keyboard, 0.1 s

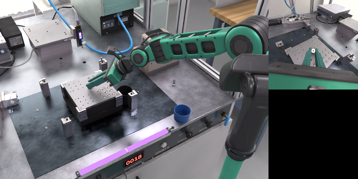R -171 759 907, -76 63 17, 22 0 98, 16. Camera 878, 1 66 75, 100 -1 0

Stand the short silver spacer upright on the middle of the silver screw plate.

> f2 x15
